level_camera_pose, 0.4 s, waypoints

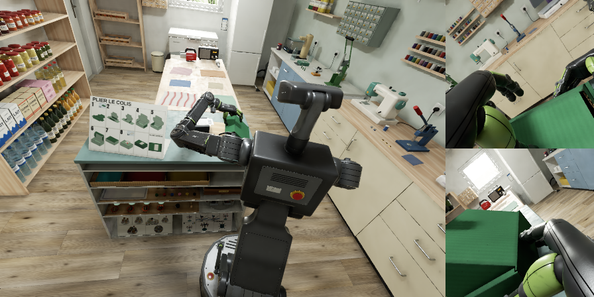R 259 786 1011, -84 22 50, 49 -11 87, 96, tips 15 -12 123, 21 103 125, 4 106 126, -13 107 122, -28 104 102. L 152 667 1086, 40 92 5, -91 40 -10, 74, tips 14 -2 124, 24 -91 125, 6 -91 125, -10 -40 66, -22 -39 60. Base. Camera 1701, 8 63 77, 99 -12 0
R565697503416522550549489587096t500500500i500500500m500500500r500500500l500500500 L538667522540592505409540490074t500500500i500500500m500500500r500500500l500500500 B500500500

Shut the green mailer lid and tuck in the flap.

R565697503416522550549489587095i500503498r500499500 L539675522538593505408538490073t502499500m500499500
